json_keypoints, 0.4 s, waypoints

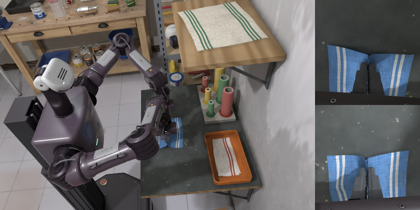R 434 84 43, 0 0 -100, -100 3 0, 3. L 436 243 39, 0 0 -100, 100 -3 0, 2. Base. Camera 472 -677 1114, -5 69 -72, 99 -5 -12
{"right": {"points": [434.0, 83.3, 163.0, 445.1, 83.1, 43.0, 422.6, 83.9, 43.0]}, "left": {"points": [437.1, 242.3, 158.8, 447.5, 242.5, 38.8, 425.5, 243.0, 38.9]}, "base": [0.0, 0.0, 0.000]}

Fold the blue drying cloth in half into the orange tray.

{"right": {"points": [434.6, 83.0, 167.9, 444.4, 82.8, 47.9, 424.5, 83.5, 47.9]}, "left": {"points": [437.3, 242.9, 164.6, 446.8, 243.1, 44.6, 426.8, 243.6, 44.7]}}
